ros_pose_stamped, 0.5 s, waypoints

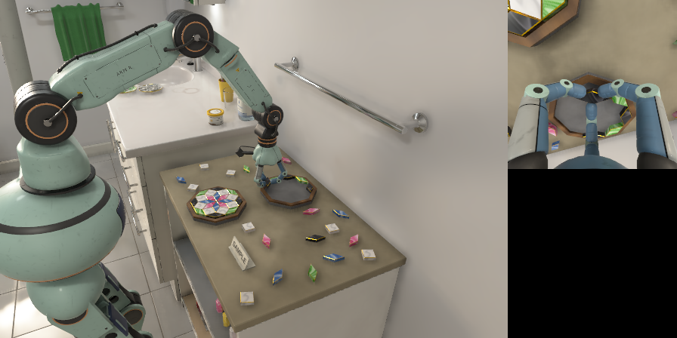R 574 44 39, 0 0 -100, 85 53 0, 22, tips 0 -19 132, 16 8 132, -18 9 132. Base. Camera 73 -918 732, 37 78 -51, 90 -43 -1
pose: {position: {x: 0.5736, y: 0.0437, z: 0.0391}, orientation: {x: -0.487, y: -0.873, z: -0.001, w: 0.003}}
gripper: {position: 0.0223}
thumb: {thumb_x: 0.0000, thumb_y: -0.0189, thumb_z: 0.1322}
index: {index_x: 0.0161, index_y: 0.0083, index_z: 0.1322}
middle: {middle_x: -0.0183, middle_y: 0.0088, middle_z: 0.1324}
base: {forward: 0.0000, left: 0.0000, turn_left: 0.000}

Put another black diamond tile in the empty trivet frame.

pose: {position: {x: 0.5746, y: 0.0383, z: 0.0356}, orientation: {x: -0.488, y: -0.873, z: 0.001, w: 0.002}}
gripper: {position: 0.0069}
thumb: {thumb_x: 0.0000, thumb_y: -0.0175, thumb_z: 0.1315}
index: {index_x: 0.0111, index_y: 0.0082, index_z: 0.1292}
middle: {middle_x: -0.0111, middle_y: 0.0053, middle_z: 0.1284}
base: {forward: 0.0000, left: 0.0004, turn_left: 0.000}
